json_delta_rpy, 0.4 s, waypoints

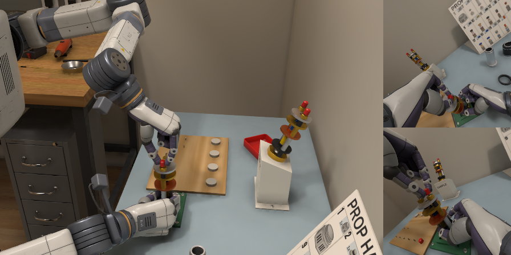R 539 -107 864, 5 93 -36, 99 -1 12, 8, tips 22 30 124, 17 63 125, 6 43 72, -10 40 65, -21 39 58. L 538 -117 974, 3 -1 -100, -100 0 -3, 0, tips 15 -36 124, 16 -57 125, 7 -45 63, -10 -43 56, -22 -42 51. Base. Camera 677 -840 1475, -9 86 -50, 99 11 1

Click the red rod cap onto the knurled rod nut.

{"right": {"position": {"x": -0.6, "y": 0.6, "z": -13.3}, "rotation": {"roll": -0.9, "pitch": 1.1, "yaw": 0.3}, "grip": 0.09, "thumb": {"thumb_x": -6.9, "thumb_y": -0.7, "thumb_z": 0.1}, "index": {"index_x": -2.0, "index_y": 0.5, "index_z": 0.2}, "middle": {"middle_x": 0.4, "middle_y": 0.0, "middle_z": -0.3}, "ring": {"ring_x": -0.1, "ring_y": 0.1, "ring_z": -0.3}, "little": {"little_x": 0.0, "little_y": 0.5, "little_z": -0.5}}, "left": {"position": {"x": 2.4, "y": -0.8, "z": -9.2}, "rotation": {"roll": 0.1, "pitch": 0.3, "yaw": -0.1}, "thumb": {"thumb_x": 4.7, "thumb_y": -28.6, "thumb_z": -13.2}, "index": {"index_x": 5.7, "index_y": 28.6, "index_z": -15.1}, "middle": {"middle_x": 0.0, "middle_y": 0.0, "middle_z": 0.3}, "ring": {"ring_x": 0.2, "ring_y": 0.4, "ring_z": 0.1}, "little": {"little_x": 0.4, "little_y": 0.1, "little_z": 0.0}}, "base": {"forward": -0.1, "left": 0.0, "turn_left": 0.0}}
